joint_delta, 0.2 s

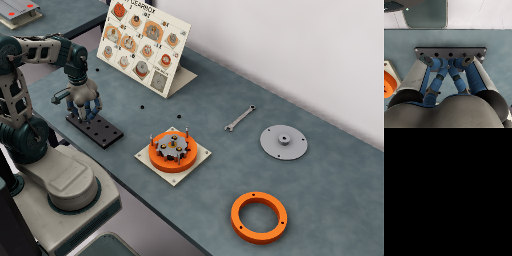R joints -98 84 -4 135 0 49 -31, 286 229 946, 0 0 -100, 70 71 0, 7, tips 0 -13 156, 14 0 158, 0 13 157, -12 0 158. Torso joints 593. Base. Camera -242 -740 1966, 52 46 -72, 67 -74 0

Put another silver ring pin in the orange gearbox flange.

R550538472493500537417493t500506497i487500493m500488494r514500493 B500500500
